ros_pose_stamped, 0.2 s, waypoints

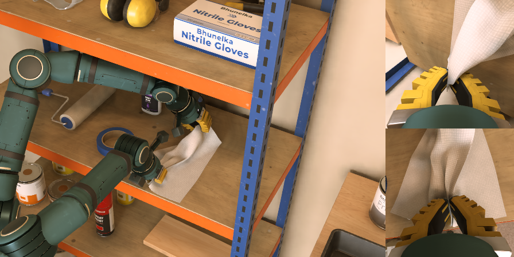R 302 528 979, 2 53 -85, 100 -3 0, 1. L 345 710 1042, 36 43 -83, -92 1 -40, 4. Camera 859 -380 2006, -35 70 -63, 88 47 4
right_pose: {position: {x: 0.3024, y: 0.5283, z: 0.9792}, orientation: {x: -0.689, y: -0.669, z: -0.199, w: 0.192}}
right_gripper: {position: 0.0007}
left_pose: {position: {x: 0.3453, y: 0.7102, z: 1.0418}, orientation: {x: -0.702, y: 0.649, z: 0.013, w: 0.294}}
left_gripper: {position: 0.0044}

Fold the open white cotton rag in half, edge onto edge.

right_pose: {position: {x: 0.3025, y: 0.5282, z: 0.9791}, orientation: {x: -0.690, y: -0.670, z: -0.195, w: 0.194}}
right_gripper: {position: 0.0014}
left_pose: {position: {x: 0.3455, y: 0.7100, z: 1.0420}, orientation: {x: -0.702, y: 0.649, z: 0.012, w: 0.294}}
left_gripper: {position: 0.0057}
